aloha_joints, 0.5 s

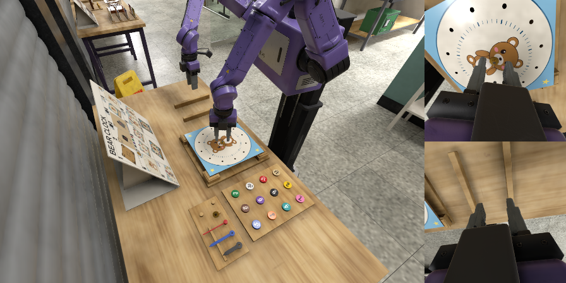R joints 130 28 48 109 100 74 -150, 458 -108 134, 0 1 -100, 17 -99 -1, 40. L joints 151 -7 1 121 20 -36 73, 428 219 80, -1 0 -100, 93 -37 0, 33. Torso joints 730. Base. Camera 636 738 646, -21 -65 -73, -95 32 -2
[2.635, -0.125, 0.026, 2.107, 0.355, -0.622, 1.268, 0.35, 2.267, 0.486, 0.844, 1.901, 1.738, 1.289, -2.612, 0.43, 0.730, 0.000, 0.000, 0.000]

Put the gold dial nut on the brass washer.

[2.473, 0.206, -0.145, 1.723, 0.266, -1.024, 0.999, 0.35, 2.269, 0.488, 0.843, 1.904, 1.737, 1.288, -2.610, 0.43, 0.730, 0.000, 0.000, 0.000]
